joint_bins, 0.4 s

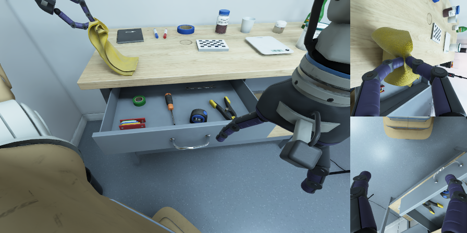R joints 139 -10 -89 87 -84 45 100, 283 12 258, 0 0 -100, 0 100 0, 126, tips 0 -74 146, 0 74 147. L joints 170 59 129 39 75 59 -26, 393 674 339, 73 -23 -64, 54 -38 75, 0, tips 0 2 145, 0 -15 144. Torso joints 374. Camera 97 53 495, 53 42 -74, 62 -79 0

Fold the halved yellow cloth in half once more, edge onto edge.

128 128 128 128 128 128 128 255 128 128 128 128 128 128 119 142 121 106 128 147 111 0 128 128 128 128 128 128 128
